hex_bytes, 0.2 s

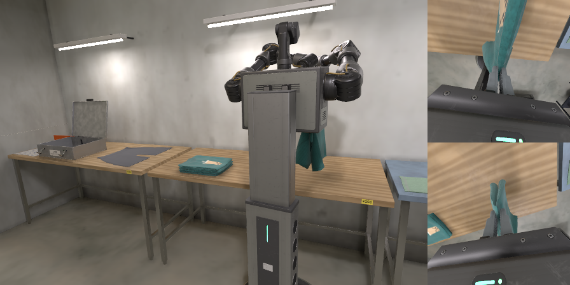R 658 220 1718, 0 100 0, 83 0 -56, 8. L 538 220 1536, 0 100 0, 83 0 -56, 6. Base. Camera 646, -1 23 97, 100 6 0

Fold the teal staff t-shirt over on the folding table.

8018037C2800800800F678027FF7BC800800800EF4800800800
